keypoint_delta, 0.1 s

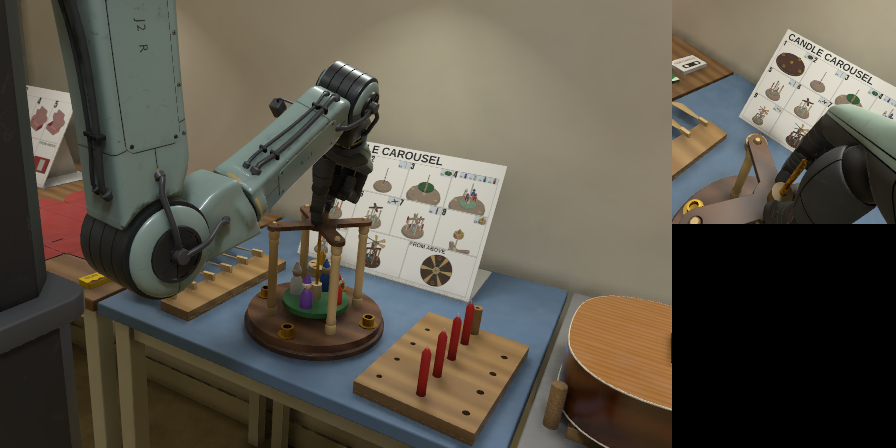R -2 307 921, -21 97 9, 35 -1 94, 7, tips 20 38 148, 21 75 150, 8 54 76, -13 52 67. Base. Camera 527, 2 34 94, 100 -7 0

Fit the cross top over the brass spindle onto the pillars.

R500502500503499507498499493t500502499i500496499m500499501r500500500 B500500500
